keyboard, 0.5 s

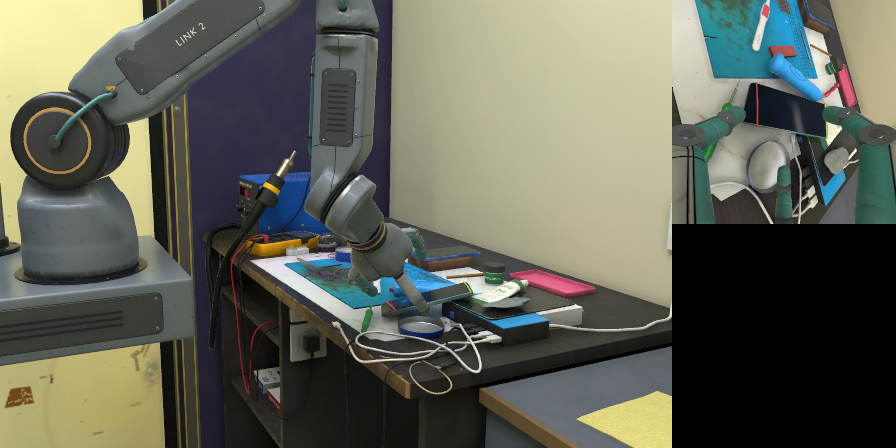R 111 291 1030, 42 65 64, 91 -29 -31, 97, tips 0 -57 147, 49 28 147, -49 28 147. Camera 360, 0 19 98, 100 0 0

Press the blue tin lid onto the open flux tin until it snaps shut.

> d23 f3 s23 k1 e6 l4 x1
